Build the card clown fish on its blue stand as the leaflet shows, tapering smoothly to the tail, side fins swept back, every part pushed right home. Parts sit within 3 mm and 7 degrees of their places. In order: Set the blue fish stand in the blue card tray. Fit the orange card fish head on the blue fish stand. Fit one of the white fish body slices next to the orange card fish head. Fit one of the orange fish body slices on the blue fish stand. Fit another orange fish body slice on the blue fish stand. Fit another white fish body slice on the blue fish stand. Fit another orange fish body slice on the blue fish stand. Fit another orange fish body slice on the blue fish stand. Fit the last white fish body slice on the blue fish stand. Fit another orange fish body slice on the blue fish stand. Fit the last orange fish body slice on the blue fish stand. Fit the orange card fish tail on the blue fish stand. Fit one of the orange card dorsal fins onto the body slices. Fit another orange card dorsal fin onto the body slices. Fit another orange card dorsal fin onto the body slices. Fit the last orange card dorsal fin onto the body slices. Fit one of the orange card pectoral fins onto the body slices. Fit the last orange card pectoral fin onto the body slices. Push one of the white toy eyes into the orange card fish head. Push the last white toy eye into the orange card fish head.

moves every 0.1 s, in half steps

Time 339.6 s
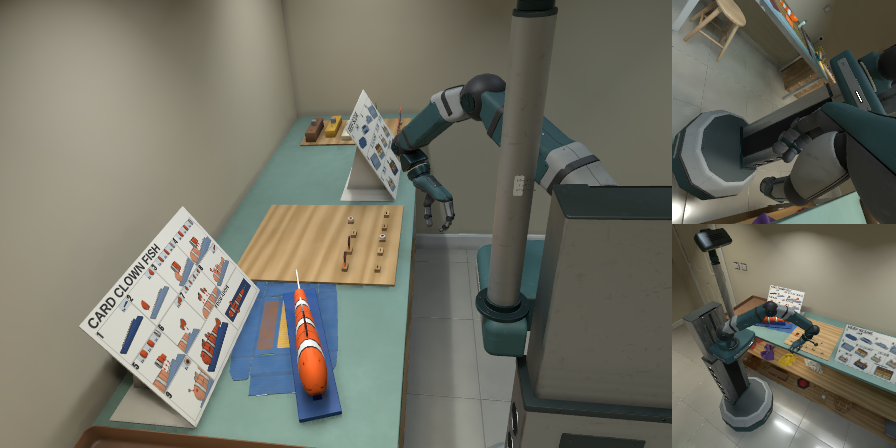C531 R554681538490597477568490427030t516524625i524570625m506569625e572583503

B510500509
B525501523
R498502504 B539501537
B545502542
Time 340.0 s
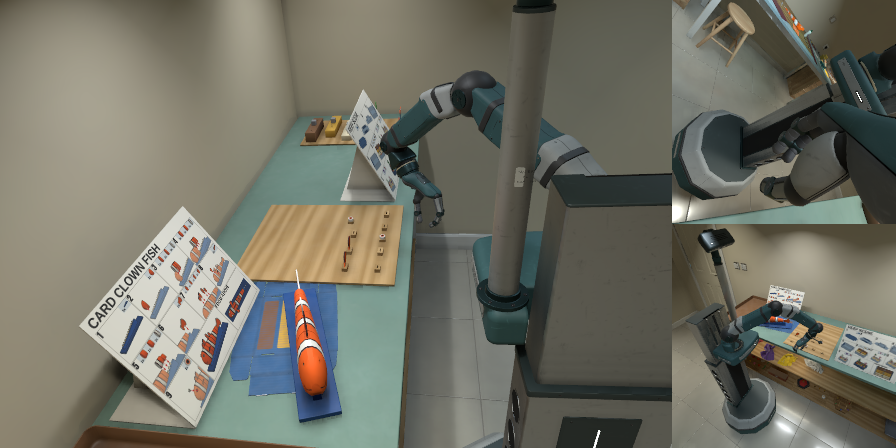C531 R547681546492597476574490433030t516524625i524570625m506569625e568583510

B544502541
B534501532
B518500516
R503498499 B506500509
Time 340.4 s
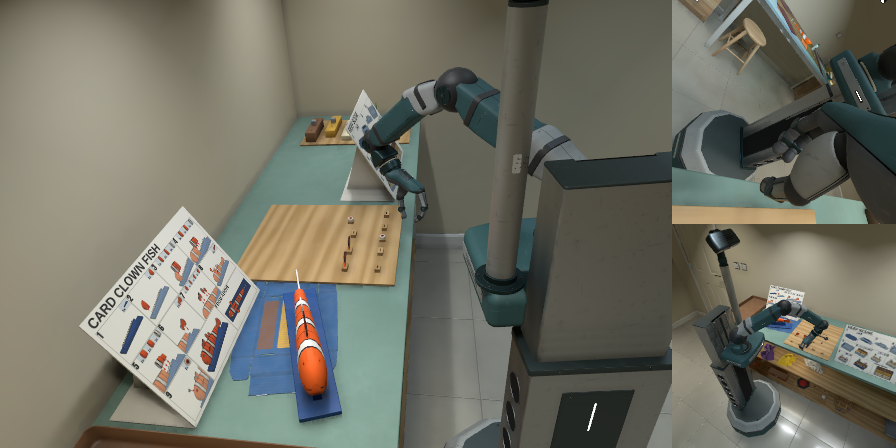C531 R538681553494597475579489439030t516524625i524570625m506569625e562583521

B504500516
R501498498 B508500532
R497502501 B513501546
B516501557
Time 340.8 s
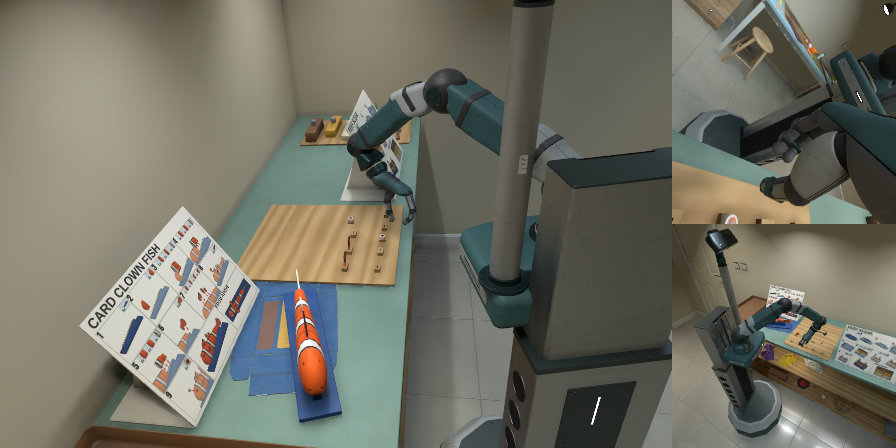C531 R527681549497597475585490448030t516524625i524570625m506569625e555583520

R497500496 B518501565
B519501570
B519502572
B519502570
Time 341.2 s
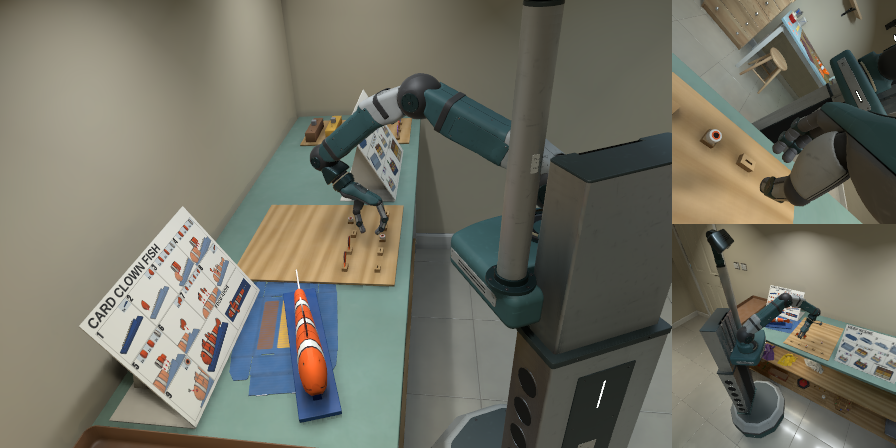C531 R506681537502597475594489467030t516524625i524570625m506569625e540583515

B518501565
B516501556
B513501547
R502498501 B509501534
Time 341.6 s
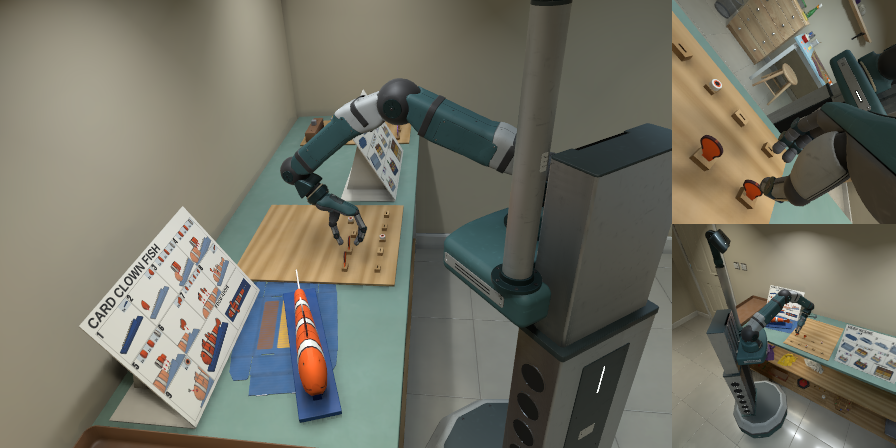C531 R492681526506597476598489483030t516524625i524570625m506569625e528583509

B505501519
R503500504
R503500504
hold
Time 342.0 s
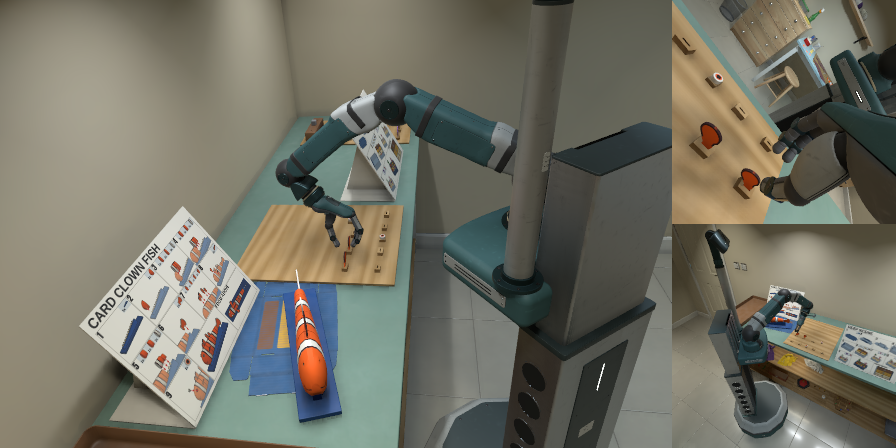C531 R491681525506597476598490485030t516524625i524570625m506569625e526583508

hold
hold
R499512497t500490500i500510500m500511500
R499522493500498500500t500484500i500516500m500516500
R498518495
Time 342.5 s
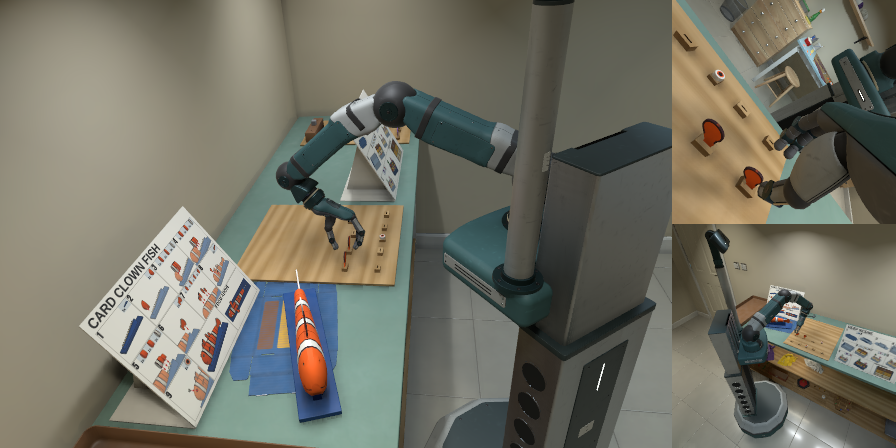C531 R490683524507597476598489485047t516516625i524578626m506579625e525584508

hold
Ri500502500
hold
R500502500t500508500i500494500m500494500
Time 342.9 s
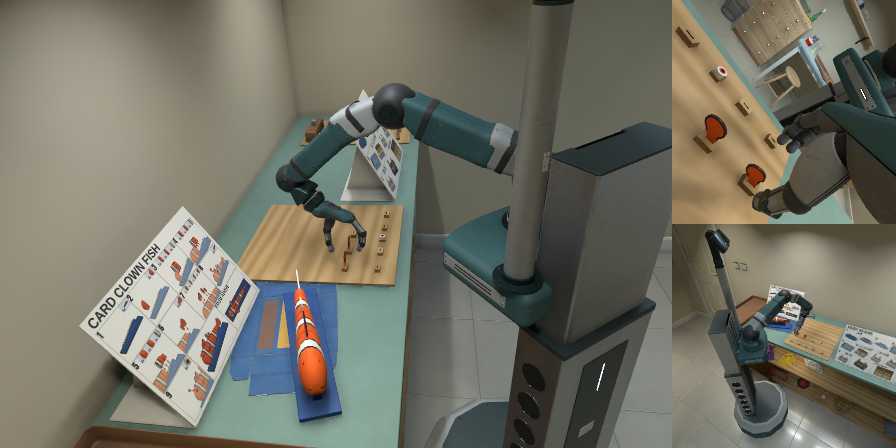C531 R490684524507597476598490485061t515508625i524585625m506585625e525585508

R498512504t500512500i500488500m500488500
R495524506t500512500i500488500m500488500
R495530506t500510500i500488500m500488500
R498528504t500510500i500494500m500495500
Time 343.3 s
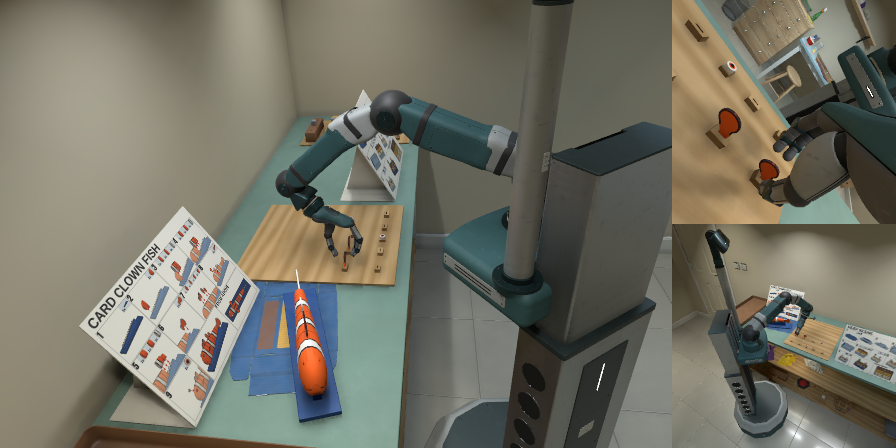C531 R489689525507597475598489485032t516522625i524570626m506570625e524588509

R502518501t499503500i500494500m500495500
R502506501501500503500t499504500i500496500m500496500
Rt500503499i500497499m500498499
R500498500500500500500t501510497i499495498m500495498
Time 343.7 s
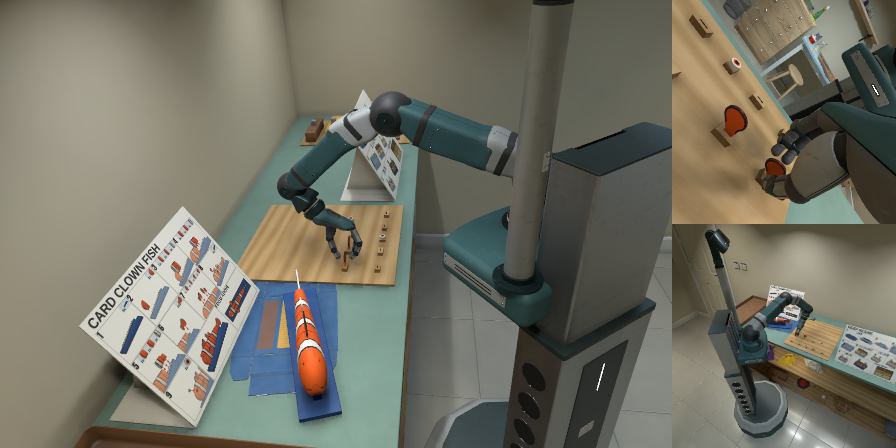C531 R490691525506597476598490485022t515528624i524565625m506566625e523589509

Rt500501500i500499500m500499500
Ri500501501
R500500500t499500501i500498501m500497501
Rt500504500i500496500
Rt500505500i500495500m500496500
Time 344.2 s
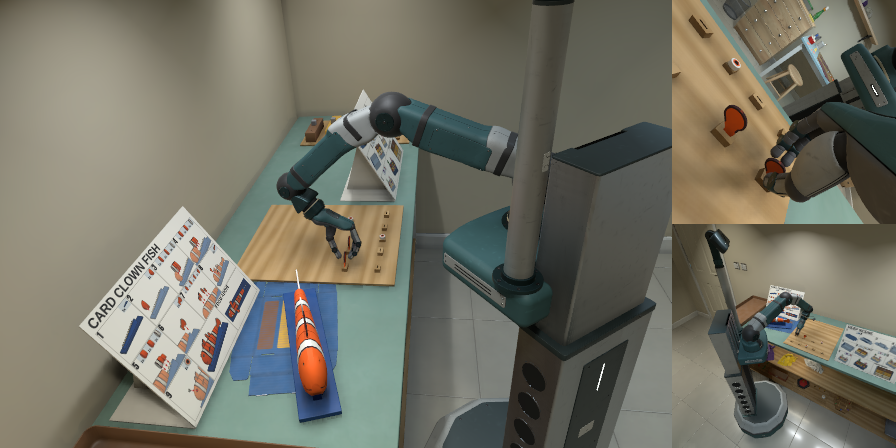C531 R489691525506597476598490485016t515531624i524562625m506562625e523590509

Rt500504500i500495500m500495500
Rt500504500i500495500
Rt500504500i500495500m500495500
Rt500504500i500495500m500495500
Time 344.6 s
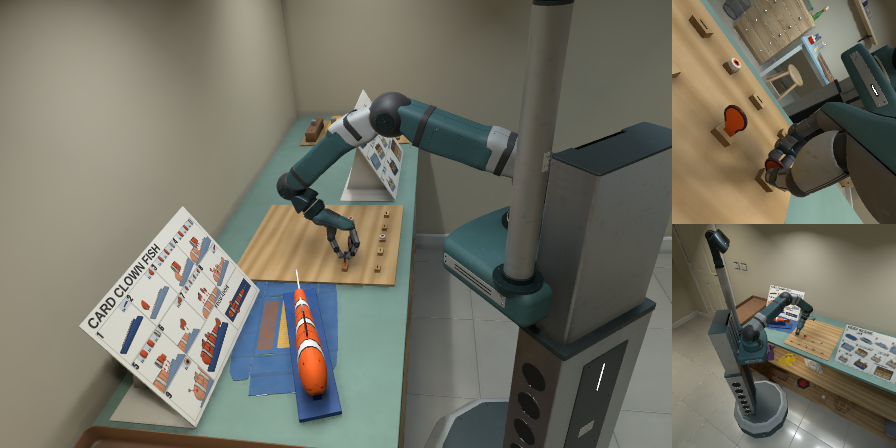C531 R489691525506597476598490485005t515536624i524556626m506557625e523590509

Rt500504500i500494500m500495500
Rt500504500m500495500
Rt500504499i499497499m500499499
Rt501513495i498494497m500495497
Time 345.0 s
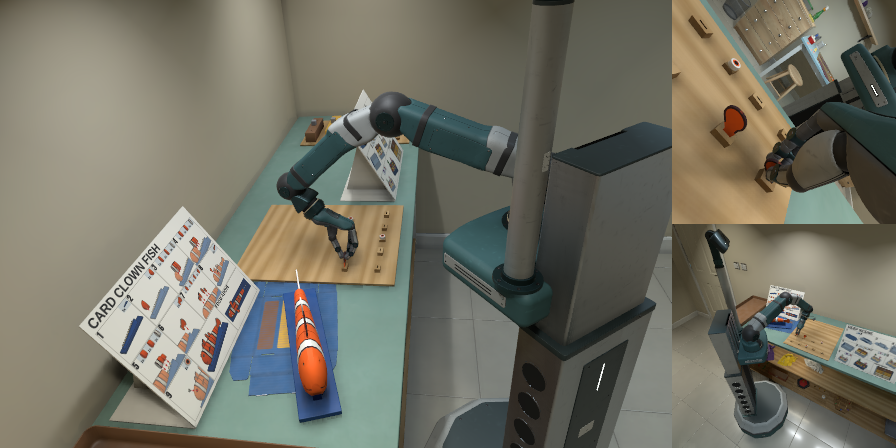C531 R490691525506597476598490485000t515538625i524553626m506553626e523590509

Rt502521491i497490495m499492494
Rt503522490i497489495m499490494
Rt503522491i497488495m499489495
hold
